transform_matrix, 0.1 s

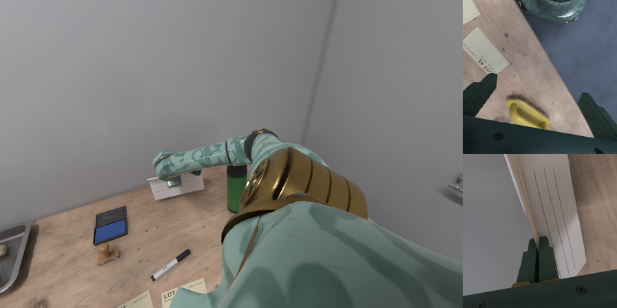R 451 -598 143, 34 -57 -75, -40 63 -66, 2. L 348 -26 212, 0 0 -100, 0 100 0, 110. Camera 52 -84 686, 25 -77 -58, -95 -31 0
right matrix: -0.851 -0.399 0.340 0.451 -0.524 0.631 -0.571 -0.598 0.013 -0.665 -0.747 0.143; gripper: 0.002
left matrix: -1.000 -0.001 -0.001 0.348 -0.001 1.000 0.001 -0.026 0.001 0.001 -1.000 0.212; gripper: 0.110

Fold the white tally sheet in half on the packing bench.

right matrix: -0.850 -0.399 0.343 0.451 -0.526 0.625 -0.577 -0.598 0.016 -0.671 -0.741 0.143; gripper: 0.000
left matrix: -1.000 0.000 0.000 0.348 0.000 1.000 0.000 -0.026 0.000 0.000 -1.000 0.212
